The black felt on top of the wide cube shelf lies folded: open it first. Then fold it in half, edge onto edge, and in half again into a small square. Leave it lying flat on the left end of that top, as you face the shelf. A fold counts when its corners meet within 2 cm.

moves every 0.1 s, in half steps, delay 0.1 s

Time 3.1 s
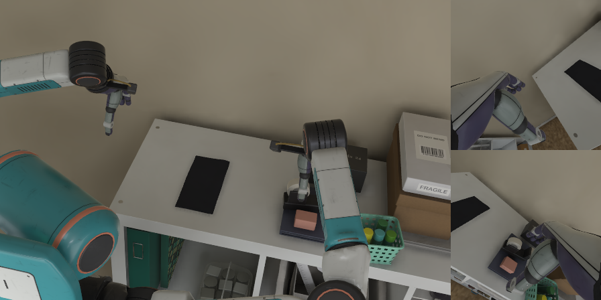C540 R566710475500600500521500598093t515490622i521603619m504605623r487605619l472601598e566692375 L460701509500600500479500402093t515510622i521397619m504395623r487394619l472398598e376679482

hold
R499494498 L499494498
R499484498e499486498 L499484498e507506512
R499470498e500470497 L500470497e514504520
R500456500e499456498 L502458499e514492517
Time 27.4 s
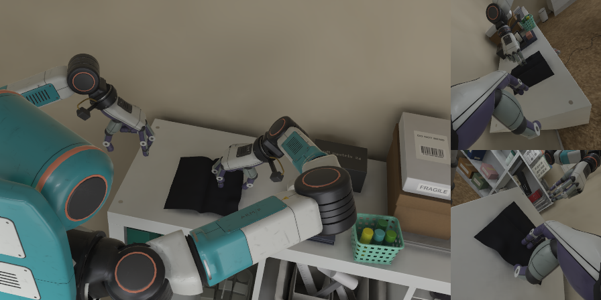C540 R530747507499598520401496515045t515517622i524577623m506577623r492532578l482532570e563675422 L465727511494600500401494491069t515495622i524410623m506410623r492469578l482468570e371704490

R499510498 L478498495500466497500
R500510500 L478500495500466497500
R500510500 L479498497500468500500
L486498496500480500500
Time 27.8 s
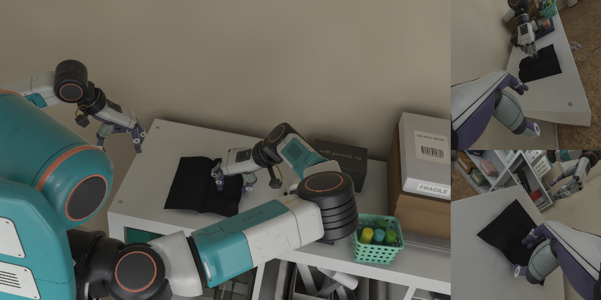C540 R530750507500597523401496515045t515517622i524577623m506577623r492532578l482532570e564676421 L460727511496600499406496465069t515495622i524410623m506410623r492469578l482468570e364704488

hold
L500500500
hold
Rt500501501
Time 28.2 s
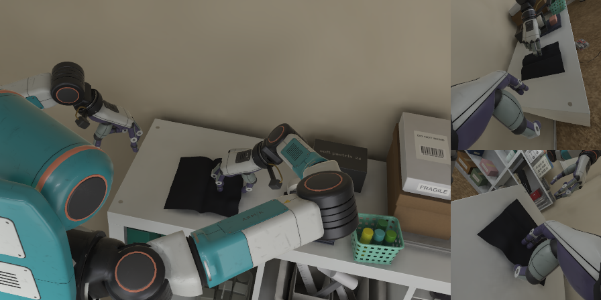C540 R530750507500597523401496515045t515517622i524577623m506577623r492532578l482532570e564676421 L459727510496600499409496460069t515495622i524410623m506410623r492469578l482468570e362704487

hold
Rt500503500i500497500m500497500 L497500500500496500500
R497504500t500505500i500495500m500495500 L492500499500486500500
R494506499 L485500497500476500500
R493506501i500495500m500495500 L481498495502470499500
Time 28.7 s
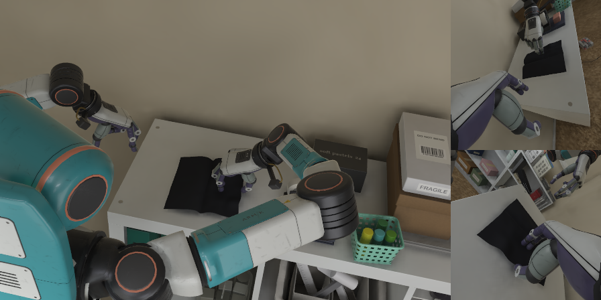C540 R530750507500597523401496515041t514518622i524574623m506574623r492532578l482532570e564676421 L458727510496600499412496453069t515495622i524410623m506410623r492469578l482468570e361704487

R493504501t501505500i500495500m500495500 L478498495502466499500
R493504501i500495500 L476498496502462499500
R493504501t501506500i500495500m500495500 L476498496502462499500e486492496
R492504499t501506500i500495500m500495500e495496507 L476498496500464500500e489488496
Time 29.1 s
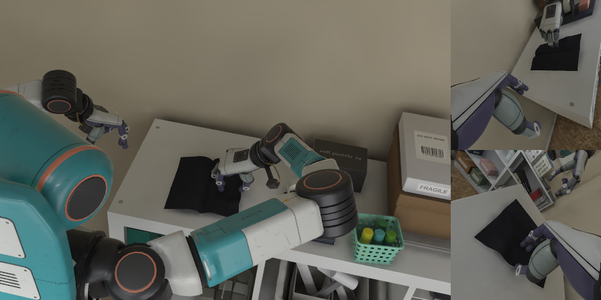C540 R529750507500597523401496515034t514520622i524569623m506568623r492532578l482532570e564676421 L453726509497600499427497431069t515495622i524410623m506410623r492469578l482468570e358703486

R492506499t501507500i500495500 L476498496500464500500
R492504499t502507499i500494499m500495500 L476498496502462499500
R493506498t502507499i500494499m500495500 L478498495502462499500
R494506499t502507499m500495500 L478498495502464499500
